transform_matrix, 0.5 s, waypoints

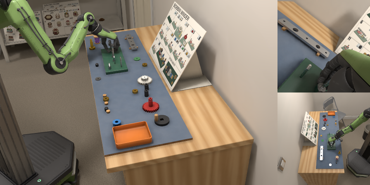R 474 -319 42, 2 -2 -100, 80 -59 3, 12, tips 15 32 124, 24 61 125, 6 59 125, -10 43 55. Base. Camera -603 -1436 780, 63 55 -55, 63 -78 -6
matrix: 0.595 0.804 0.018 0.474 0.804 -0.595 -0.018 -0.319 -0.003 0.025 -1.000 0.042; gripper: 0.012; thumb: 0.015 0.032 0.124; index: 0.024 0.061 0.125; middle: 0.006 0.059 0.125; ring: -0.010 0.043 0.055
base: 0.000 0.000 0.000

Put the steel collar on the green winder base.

matrix: 0.623 0.782 0.016 0.473 0.782 -0.623 -0.018 -0.319 -0.004 0.024 -1.000 0.062; gripper: 0.025; thumb: 0.015 0.026 0.124; index: 0.024 0.066 0.125; middle: 0.006 0.067 0.125; ring: -0.010 0.042 0.060
